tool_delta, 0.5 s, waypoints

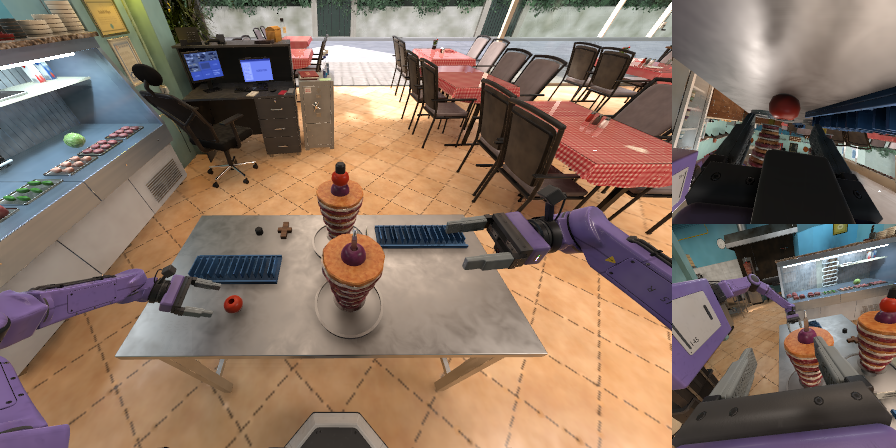R 244 335 283, -99 17 -1, -1 0 100, 80. L -385 658 330, 84 54 8, -10 0 100, 78. Base. Head 0 45. Camera 721, 0 70 71, 100 0 0

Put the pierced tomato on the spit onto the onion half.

R500500499 L503500549500500500498 B500500500
